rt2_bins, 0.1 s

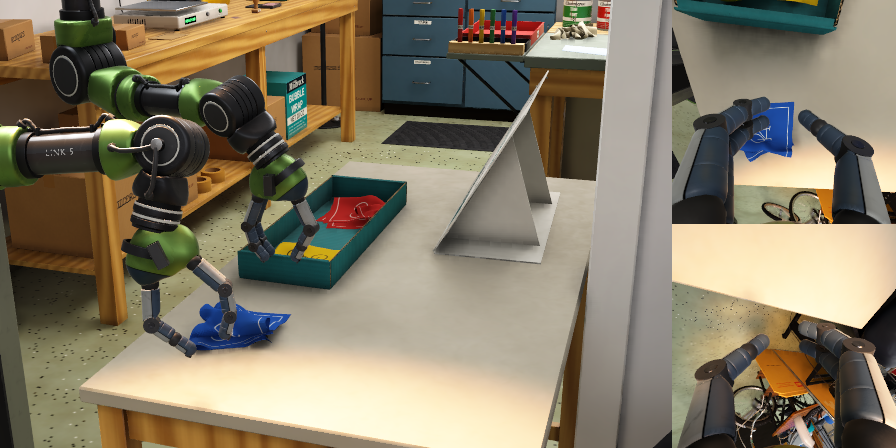R 499 -207 106, 46 -2 -89, 78 48 40, 32, tips 0 -25 146, 12 24 147, -12 24 147. L 469 108 97, 0 0 -100, 100 0 0, 31, tips 0 25 145, 12 -24 147, -12 -24 147. Base. Camera 1007 -1136 621, -32 89 -34, 94 33 -1

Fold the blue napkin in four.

0 127 129 128 123 131 141 189 128 128 128 128 128 128 128 128 128 128 128 128 128 128 128 192 128 128 128 128 128 128 128 128 128 128 128 128
